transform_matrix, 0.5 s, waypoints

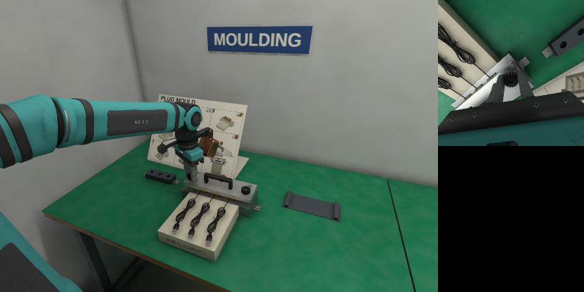R 454 -215 882, 0 0 -100, 74 68 0, 28. Base. Camera -230 -384 1382, 87 9 -48, 8 -100 -3
matrix: -0.675 0.737 -0.001 0.454 0.737 0.675 0.000 -0.215 0.000 -0.001 -1.000 0.882; gripper: 0.028
base: 0.000 0.000 0.000

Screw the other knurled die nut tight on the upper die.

matrix: 0.469 0.883 0.005 0.455 0.883 -0.469 -0.003 -0.215 0.000 0.006 -1.000 0.882; gripper: 0.000
